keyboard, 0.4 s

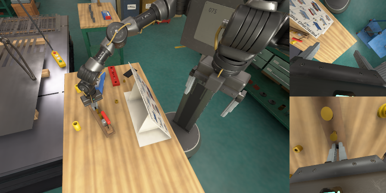R -267 752 540, 0 100 0, -81 0 -59, 9. L 200 317 270, 0 100 0, 75 0 -67, 110. Base. Camera 1635, 5 76 65, 100 -6 0

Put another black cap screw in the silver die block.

R> r7 x9
